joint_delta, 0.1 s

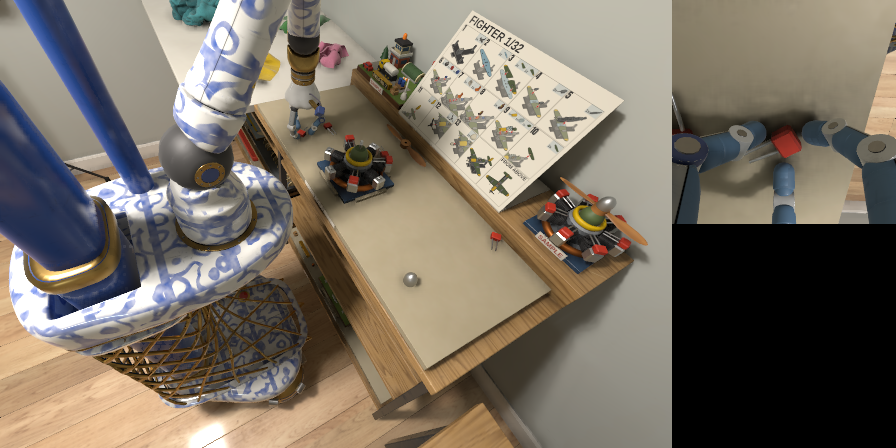R joints -7 29 38 120 -28 39 -89, 362 245 876, 0 0 -100, -89 45 0, 34, tips 0 -25 147, 22 12 147, -22 13 147. Torso joints 518. Base. Camera 37 -445 1451, 35 49 -80, 88 -47 10

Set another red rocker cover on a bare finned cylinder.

R497504496501496496503489t500505500i495497500m505497500 B500500500
